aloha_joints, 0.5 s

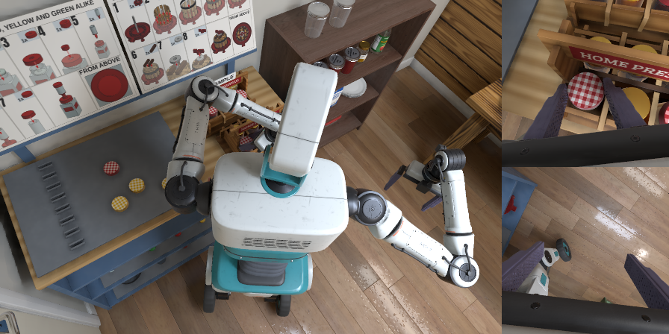R joints -60 56 83 132 -90 114 -140, 190 -484 1007, 0 0 -100, -50 -86 0, 128. L joints 99 1 -112 101 82 -97 157, 418 72 926, 28 47 -84, 85 -53 -1, 57. Torso joints 398. Base. Camera -311 116 2054, 48 -5 -88, 4 -100 8
[1.720, 0.018, -1.963, 1.756, 1.426, -1.696, 2.738, 0.44, -1.043, 0.984, 1.443, 2.306, -1.570, 1.995, -2.446, 1.00, 0.398, 0.000, 0.000, 0.000]

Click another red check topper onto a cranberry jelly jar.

[1.722, 0.015, -1.958, 1.752, 1.429, -1.702, 2.736, 0.37, -1.043, 0.983, 1.443, 2.307, -1.570, 1.995, -2.447, 1.00, 0.398, 0.000, 0.000, 0.000]
